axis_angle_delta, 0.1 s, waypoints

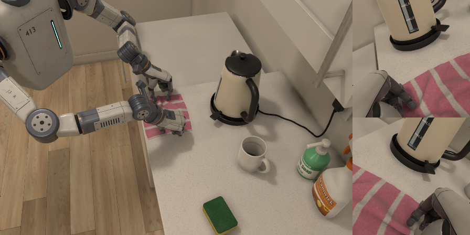R 508 97 925, -10 12 -99, 71 70 1, 23, tips 15 15 124, 15 64 126, 6 43 74, -10 40 66, -21 39 60. L 399 206 925, 21 -20 -96, -72 -69 -1, 25, tips 16 -13 124, 16 -62 126, 6 -43 74, -10 -40 66, -22 -39 59. Camera 869 -461 1782, -34 55 -77, 85 53 0

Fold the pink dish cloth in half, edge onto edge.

right position: -0.1 -0.3 -0.4; rotation: -0.50 0.46 -0.73 1.3; gripper: 1.4; thumb: 0.0 0.7 0.0; index: 0.1 -0.9 -0.2; middle: 0.0 0.0 -0.1; ring: 0.0 0.0 -0.1; little: 0.0 0.0 -0.2
left position: -0.2 -0.1 -0.4; rotation: -0.26 0.93 -0.27 0.8; gripper: 2.0; thumb: 0.0 0.0 0.0; index: 0.1 1.0 -0.1; middle: 0.0 0.1 -0.1; ring: 0.0 0.0 0.0; little: 0.0 0.0 -0.1
